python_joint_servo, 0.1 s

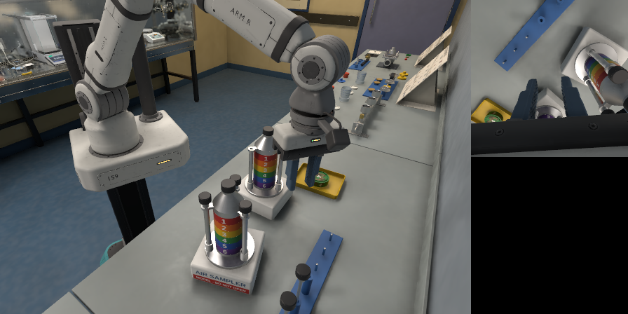R joints -26 35 81 0 64 40, 609 267 282, -1 1 -100, -25 -97 0, 29. Torso joints 556. Base. Camera 896 -47 613, -72 42 -56, 51 86 0
arm.servo_j([-0.449, 0.612, 1.407, 0.008, 1.125, 0.701])
arm.gripper.move(0.029)
torso.move(0.556)
base.move(0.000, 0.000, 0.000)

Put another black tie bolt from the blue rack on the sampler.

arm.servo_j([-0.377, 0.718, 1.289, 0.004, 1.141, 0.291])
